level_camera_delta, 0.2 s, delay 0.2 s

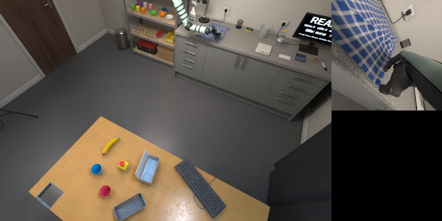R 674 1337 2150, 37 91 -19, 52 -3 86, 23, tips 15 20 125, 23 73 126, 5 44 74, -11 40 66, -27 38 60. Base. Camera 1442, 0 80 59, 100 0 0

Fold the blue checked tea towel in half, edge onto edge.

R510520492509500511501t500500500i500499500m500500500r500500499l500500499 B500500500
